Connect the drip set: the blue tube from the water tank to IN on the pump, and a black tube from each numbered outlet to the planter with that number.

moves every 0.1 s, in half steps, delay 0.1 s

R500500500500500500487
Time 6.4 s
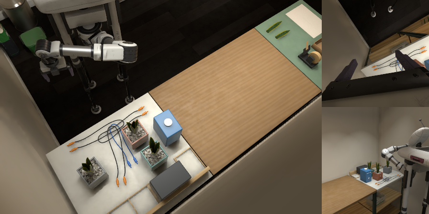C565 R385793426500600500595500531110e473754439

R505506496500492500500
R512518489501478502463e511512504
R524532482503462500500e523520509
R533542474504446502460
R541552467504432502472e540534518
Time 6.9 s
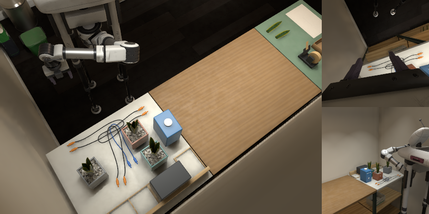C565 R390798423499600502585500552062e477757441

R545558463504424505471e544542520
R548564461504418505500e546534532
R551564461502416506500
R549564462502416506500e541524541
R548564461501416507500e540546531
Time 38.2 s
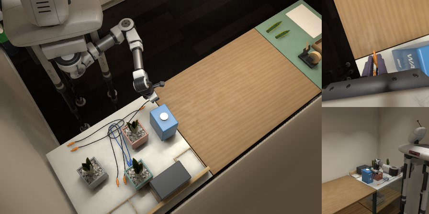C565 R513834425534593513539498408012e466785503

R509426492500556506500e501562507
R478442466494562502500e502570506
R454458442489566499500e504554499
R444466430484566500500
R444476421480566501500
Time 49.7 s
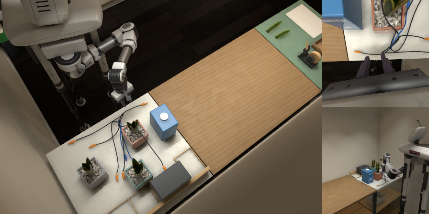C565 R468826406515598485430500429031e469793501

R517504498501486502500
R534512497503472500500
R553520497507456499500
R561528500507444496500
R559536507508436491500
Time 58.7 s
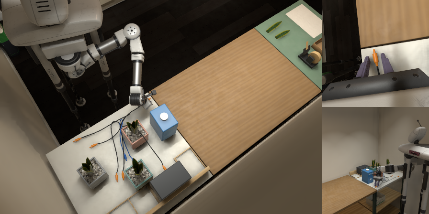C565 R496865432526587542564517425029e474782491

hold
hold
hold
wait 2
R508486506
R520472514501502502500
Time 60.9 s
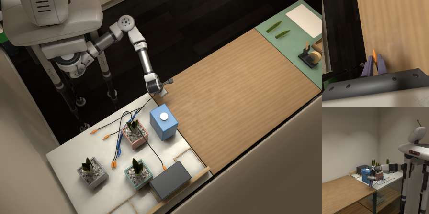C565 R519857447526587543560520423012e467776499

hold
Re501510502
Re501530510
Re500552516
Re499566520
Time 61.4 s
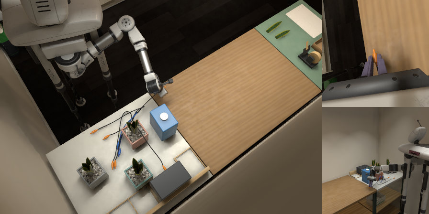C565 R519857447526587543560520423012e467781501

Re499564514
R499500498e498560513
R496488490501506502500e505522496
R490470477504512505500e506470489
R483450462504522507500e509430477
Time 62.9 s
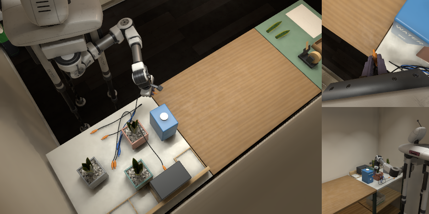C565 R500827423523597510468517407012e466787504

R466468474499550520500e495456497
R470474478500542518500e493450495
R478480484502534514500e492448494
R486490491499520508500e493468498
hold
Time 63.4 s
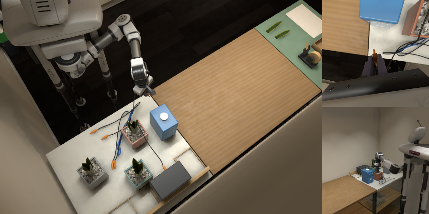C565 R494821418513599504438511422013e465776503

hold
R500500500500500500500
hold
R495500497498506501500e503514500
R481502493496520501500e508546503
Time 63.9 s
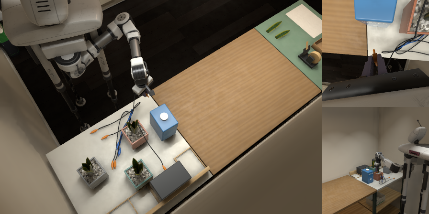C565 R493821418512599503437510423013e465777503

R463504488493536504500e512572505
R447506482488548505500e511586506
R439508479487556506500e507580505
R432510474485560507500e504570502
R431512473485562510500e503558497
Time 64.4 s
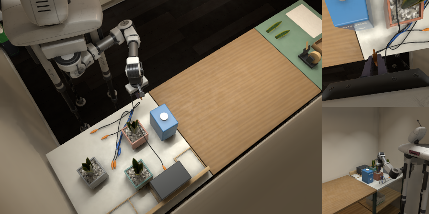C565 R482822414508599490413502451013e467795504

R430514471485562513500e500536500
R430516471486562515500e498512501
R430516468486562515500e503508497
R429518467488562516500e514524483
R427520465487562519500e522540467
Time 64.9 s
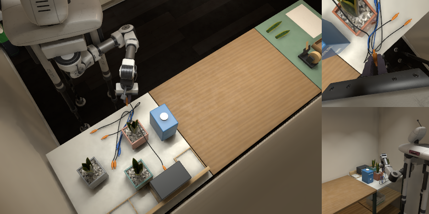C565 R464826407488597479401489504013e468802503

R427520465490560519500
R427522465490560519500
R429524467493558519500
R433524466494554521500
R441522469497548518500
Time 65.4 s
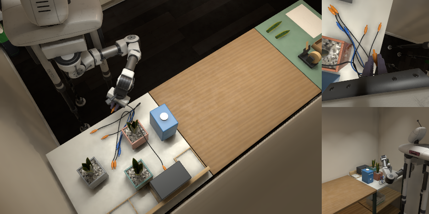C565 R444832397460591486422474557013e475812489

R452518475498538515500
R466512482499528511500
R484506490
R495502497
hold
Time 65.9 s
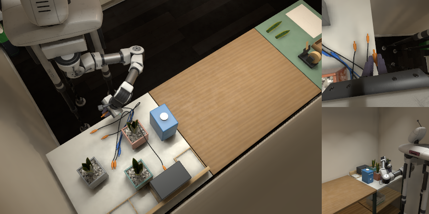C565 R437835393450587495438469572013e479816480

hold
R494516500497502500500
R487536498494502500500
R482552497493502501500
R480556499493502501500
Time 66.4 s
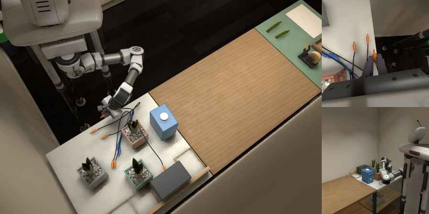C565 R435839393451587493439471573013e477821481

R482556500493502501500
R483554499494502500500
R486554499494502500500
R486552499494502500500
R490548498
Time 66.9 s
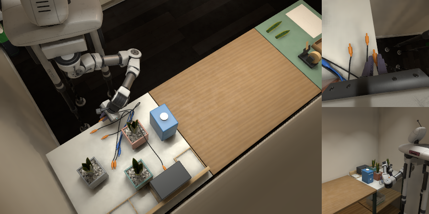C565 R431855393450586489440475576013e471831485

R492544499497500500500
R497540500
R497532500
R500520500
hold
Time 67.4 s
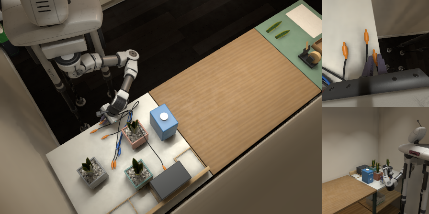C565 R429864393450586488440476577013e468835487

hold
hold
R500500500500500500515
hold
hold
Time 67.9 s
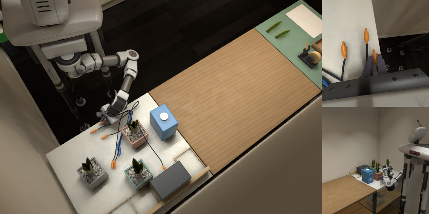C565 R430864393450586488440476577018e468835487

hold
hold
hold
hold
hold
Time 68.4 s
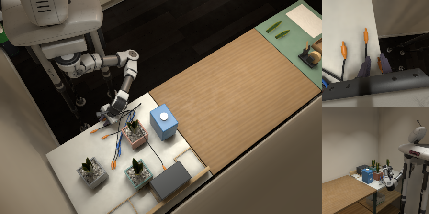C565 R430864393450586488440476577028e468835487

hold
hold
hold
hold
hold
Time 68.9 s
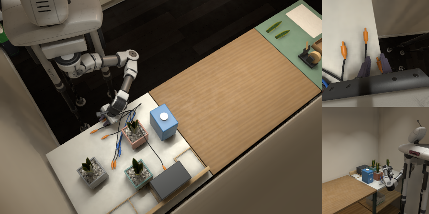C565 R430864393450586488440476577028e468835487

hold
hold
hold
hold
hold
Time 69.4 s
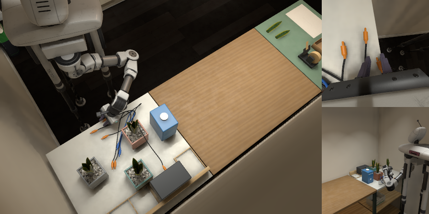C565 R430864393450586488440476577028e468835487

R510482502
R520466504
R524456500e511484498
R521458487497498500503
R517458461495492497500
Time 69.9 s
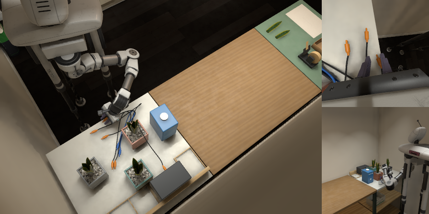C565 R433857393450586487440476577028e470832486

R513460436489486494504
R510462411484478488500
R509466394477472483500
R512476383473466475500
R518488378469464471500e522492431
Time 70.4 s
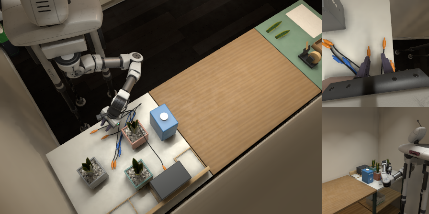C565 R436848373462587469427492567032e478827472

R528490380470464468500e520492429
R534490390474466470500e518488429
R535496406480472475500
R531506423486480481500
R522520443492488488500
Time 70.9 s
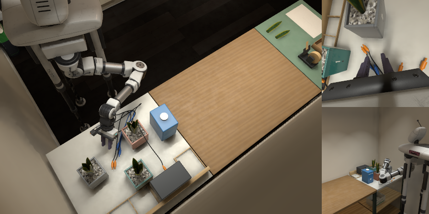C565 R443846346495584446413523544032e482824455

R512526463495494494500
R505520482
R500510494
hold
R500500500
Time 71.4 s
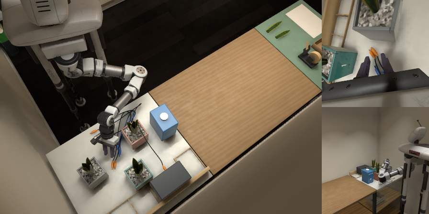C565 R446850339500582443412528540032e482826452

hold
hold
R508508485497492503503
R518516469492482507503
R524522458489476509503
R529524457488474511503
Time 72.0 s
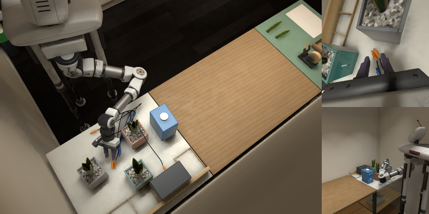C565 R449853334503580440408526530035e481830450

R529524454487474509495
R527526452485474507500
R526530456487476506500
R521534466488480505505
R513534481493488504500
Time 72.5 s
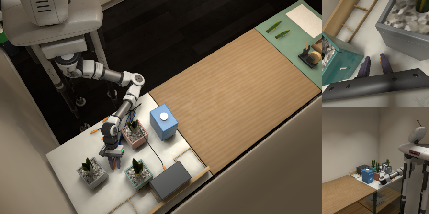C565 R455860323511573433403521507030e477839446

R503532492
R490520498
R479508500
R473498500
R476494500
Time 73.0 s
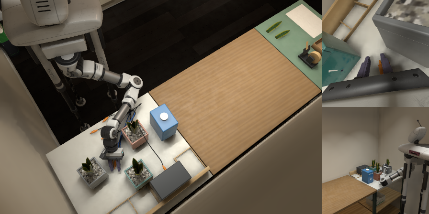C565 R452864322512572432402520505030e475843445

R486484502
R492474507503500500500
R492472518507502502500
R485478532511502504500
R481484543515502505500
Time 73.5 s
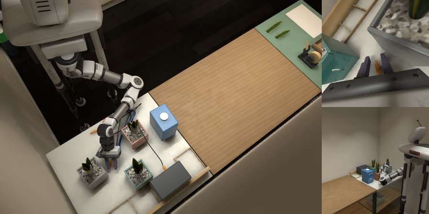C565 R449859326510575435402519506030e476840444

R477486547515504505500
R478486545515504505500
R482488540514504504500
R488492523510502502500
R495498510504500502500
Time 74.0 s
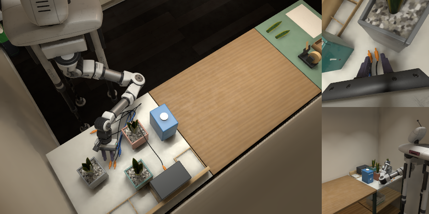C565 R444856336506583444402515511030e478835446

hold
hold
hold
R503516495500500503488
R505532490501500504500
R507540486501500504500
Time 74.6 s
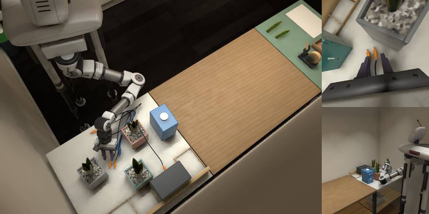C565 R445860335504583445401512511019e478837446

R505538485501500504500
R502534485
R501526486
R501514492
hold
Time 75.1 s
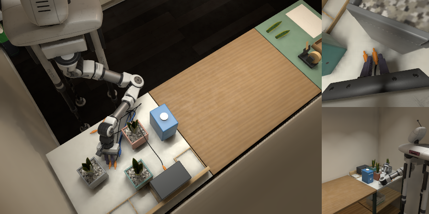C565 R445866332503583445401510511018e476840445

hold
R500500500500500500482
hold
hold
hold
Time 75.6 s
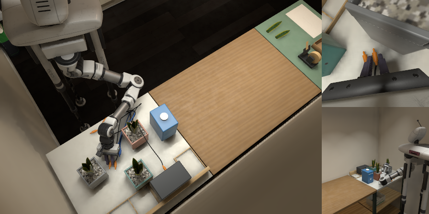C565 R445866332503583445401510511013e476840445

hold
hold
hold
hold
Re507488502
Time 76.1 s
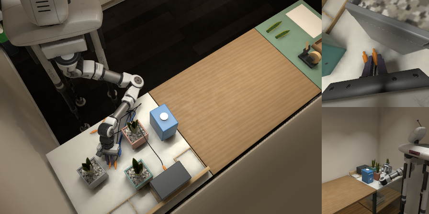C565 R445866332503583445401510511013e476840445

Re523456502
Re534428502
Re536412498
Re531408496
Re527406495
